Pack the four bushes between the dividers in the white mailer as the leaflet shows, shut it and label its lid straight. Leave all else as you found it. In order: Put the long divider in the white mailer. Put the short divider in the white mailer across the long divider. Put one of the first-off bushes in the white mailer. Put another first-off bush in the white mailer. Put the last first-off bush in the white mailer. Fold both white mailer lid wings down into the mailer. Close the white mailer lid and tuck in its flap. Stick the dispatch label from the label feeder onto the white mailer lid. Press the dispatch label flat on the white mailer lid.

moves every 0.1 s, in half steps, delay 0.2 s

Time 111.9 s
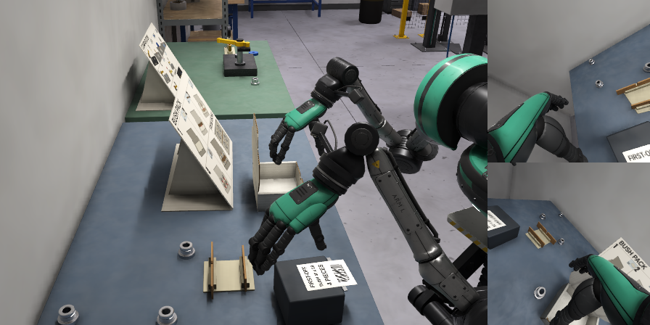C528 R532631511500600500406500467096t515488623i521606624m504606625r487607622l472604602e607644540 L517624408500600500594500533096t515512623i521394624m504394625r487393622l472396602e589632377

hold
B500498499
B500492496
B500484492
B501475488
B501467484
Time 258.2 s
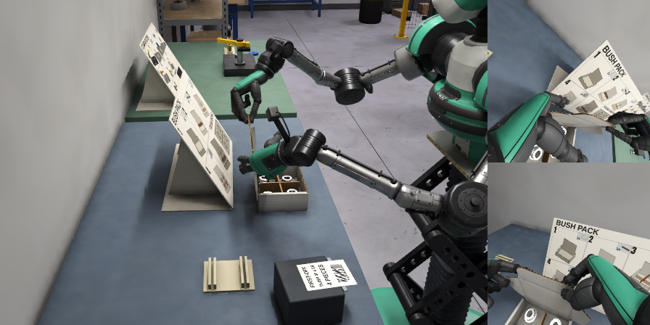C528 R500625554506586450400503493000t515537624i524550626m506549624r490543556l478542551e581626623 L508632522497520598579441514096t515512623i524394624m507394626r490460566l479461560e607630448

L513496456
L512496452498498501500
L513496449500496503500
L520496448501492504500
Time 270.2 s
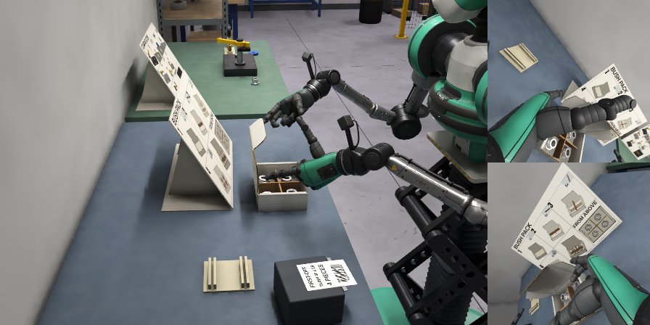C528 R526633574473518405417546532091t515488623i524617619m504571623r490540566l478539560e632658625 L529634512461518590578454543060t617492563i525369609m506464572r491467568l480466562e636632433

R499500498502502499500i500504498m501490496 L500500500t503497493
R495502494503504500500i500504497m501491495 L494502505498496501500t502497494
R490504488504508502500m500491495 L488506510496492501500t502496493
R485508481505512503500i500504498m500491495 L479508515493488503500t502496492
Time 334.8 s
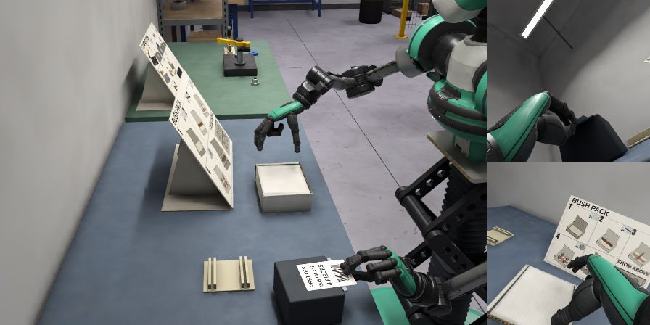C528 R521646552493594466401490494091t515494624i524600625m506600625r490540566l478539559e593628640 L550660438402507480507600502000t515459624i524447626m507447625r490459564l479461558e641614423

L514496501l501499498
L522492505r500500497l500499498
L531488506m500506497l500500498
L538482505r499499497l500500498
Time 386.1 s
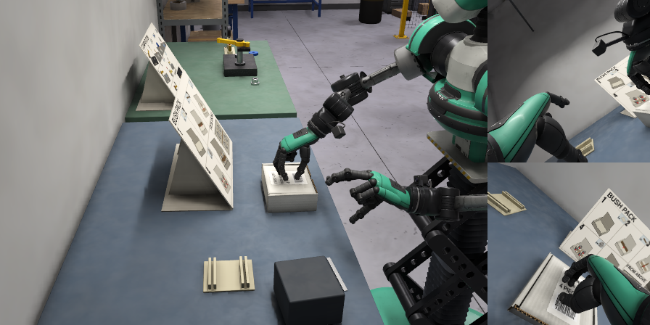C528 R529656537492600499401492493028t515524625i524566626m506567625r490540566l479539560e581627621 L553643479414550507550587497096t515512623i524396625m506394626r490460566l478461560e651595418

R506436539500500503500t500484500i500518500m500518500
R508438545501500504500t500483500i500517500m500518500e499474537
R509442546t500483499i500515500m500518500
R509448546500500503500t500486498i500510499m500514500
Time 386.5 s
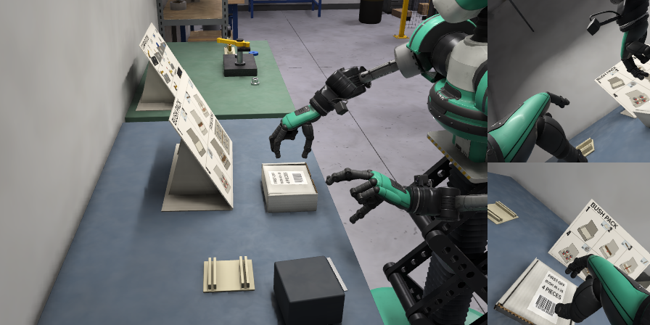C528 R530642544489599499401489493070t515505625i524590626m506589625r490540566l479539560e581623627 L553643479414550506550587497096t515512623i524396625m506394626r490460566l478461560e651595418

R508458542500500503500i500507499
R507466538i500504499
R504478527
R501486517
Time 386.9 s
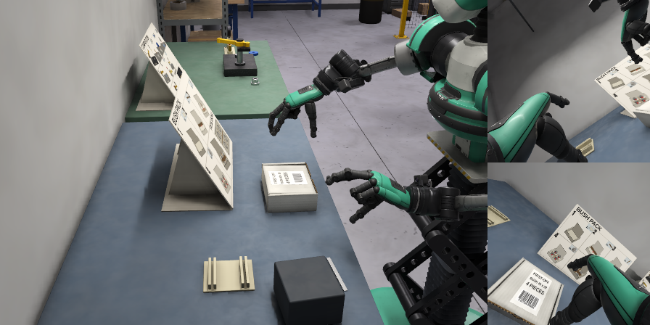C528 R532632554486599499401486493096t515489623i524601626m506606626r490540566l479539560e582619634 L553643479414550507550587497096t515512623i524396625m506394626r490460566l478461560e651595418

R501494507500500500500
hold
hold
hold
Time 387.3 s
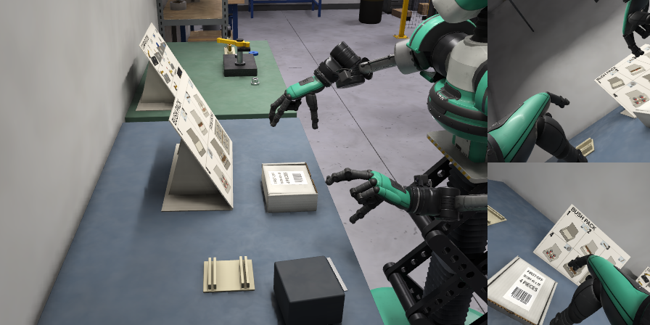C528 R532630557486599499401486493096t515488623i524606624m506606625r490540566l479539560e583618636 L553643479414550506550587497096t515512623i524396625m506394626r490460566l478461560e651595418

hold
hold
hold
hold
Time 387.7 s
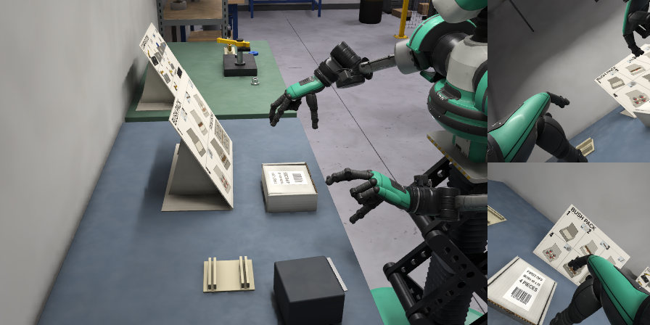C528 R532630557486599499401486493096t515488623i524606624m506606625r490540566l479539560e583618636 L553643479414550506550587497096t515512623i524396625m506394626r490460566l478461560e651595418

hold
hold
hold
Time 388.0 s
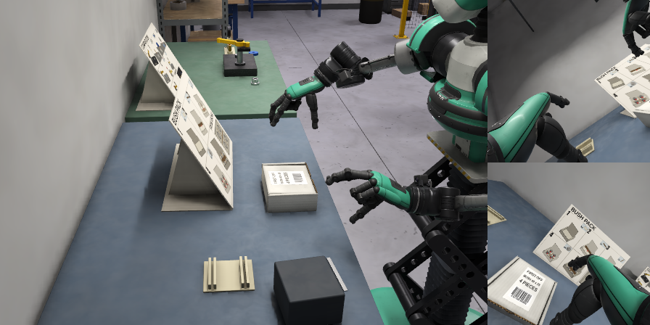C528 R532630557486599499401486493096t515488623i524606624m506606625r490540566l479539560e583618636 L553643479414550506550587497096t515512623i524396625m506394626r490460566l478461560e651595418

hold
hold
hold
hold
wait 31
done
